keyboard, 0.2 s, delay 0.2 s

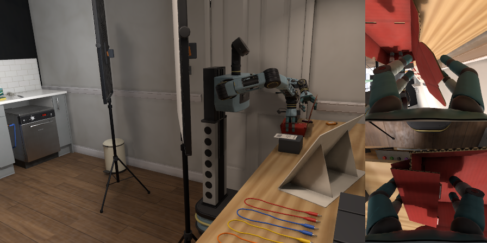R 688 528 1738, 0 99 -15, 49 13 86, 93, tips 18 -56 131, 19 52 132, -19 57 131, -19 -52 132. L 868 428 1902, -7 63 -78, 95 -21 -25, 53, tips 19 35 131, 19 -34 131, -19 -34 131, -19 34 131. Base. Camera 1392, -1 25 97, 100 4 0

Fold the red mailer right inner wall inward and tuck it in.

R> d3 r11 s3 k2 l7 z3
